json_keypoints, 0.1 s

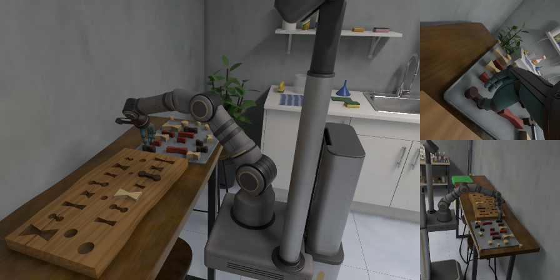R 549 -223 51, 0 -1 -100, -3 -100 1, 26, tips 13 20 105, 20 58 105, 6 59 106. Base. Camera 1 746 580, 24 -87 -43, -96 -27 1
{"arm": {"points": [548.9, -221.9, 170.7, 549.6, -199.4, 50.6, 548.1, -245.8, 50.8], "thumb": [13.1, 19.6, 104.5], "index": [20.1, 58.5, 105.5], "middle": [5.5, 58.8, 105.7]}, "base": [0.0, 0.0, 0.000]}

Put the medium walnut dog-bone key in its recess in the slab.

{"arm": {"points": [549.0, -221.5, 149.1, 550.0, -203.9, 29.1, 549.2, -238.9, 29.1], "thumb": [13.1, 25.6, 104.5], "index": [20.1, 52.5, 105.5], "middle": [5.5, 52.8, 105.7]}, "base": [0.1, 0.1, 0.000]}
